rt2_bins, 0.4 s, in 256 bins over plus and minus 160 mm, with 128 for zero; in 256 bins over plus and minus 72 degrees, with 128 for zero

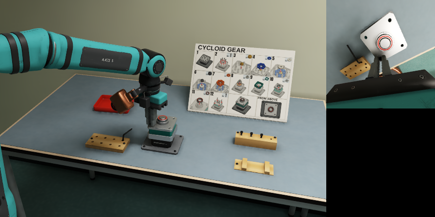R 512 -354 113, -1 0 -100, -43 -90 0, 9. Camera -499 -557 749, 86 14 -49, 15 -99 -1

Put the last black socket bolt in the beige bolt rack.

0 128 128 128 128 127 203 255
